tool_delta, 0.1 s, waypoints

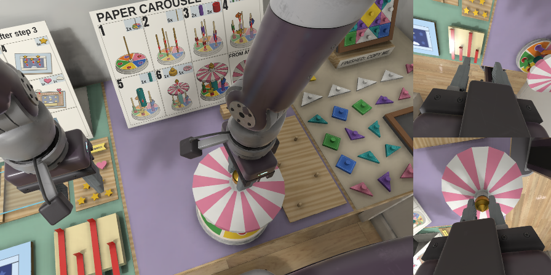R 60 485 213, -1 100 0, 37 0 -93, 27. L -206 439 171, 0 100 0, 95 0 31, 46. Base. Camera 1469, 0 86 52, 100 0 0

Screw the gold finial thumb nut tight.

R501500500500501550495 L500500500500500500500 B500500500
